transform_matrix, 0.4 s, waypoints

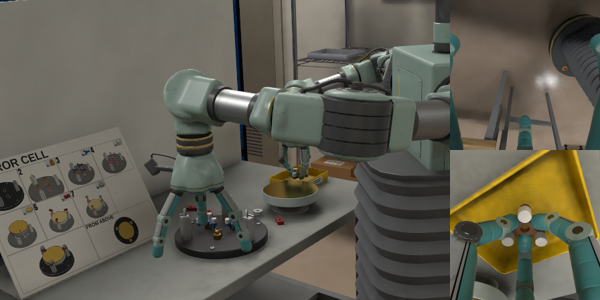R 266 -573 33, 0 0 -100, -98 21 0, 16, tips 0 -16 147, 14 8 147, -14 8 147. L 535 283 213, 0 0 -100, 0 -100 0, 142, tips 0 82 147, 71 -41 147, -71 -41 147. Base. Camera 491 1294 647, 0 -96 -27, -100 2 -6
right matrix: -0.205 -0.979 0.000 0.266 -0.979 0.205 0.003 -0.573 -0.003 0.001 -1.000 0.033; gripper: 0.016; thumb: 0.000 -0.016 0.147; index: 0.014 0.008 0.147; middle: -0.014 0.008 0.147
left matrix: 1.000 0.000 -0.002 0.535 0.000 -1.000 0.000 0.283 -0.002 0.000 -1.000 0.213; gripper: 0.142; thumb: 0.000 0.082 0.147; index: 0.071 -0.041 0.147; middle: -0.071 -0.041 0.147
base: 0.000 0.000 0.000

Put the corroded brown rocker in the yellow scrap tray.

right matrix: -0.205 -0.979 -0.001 0.266 -0.979 0.205 0.003 -0.575 -0.003 0.002 -1.000 0.017; thumb: 0.000 -0.017 0.147; index: 0.015 0.008 0.147; middle: -0.015 0.008 0.147
left matrix: 1.000 0.000 -0.003 0.535 0.000 -1.000 -0.001 0.283 -0.003 0.001 -1.000 0.213
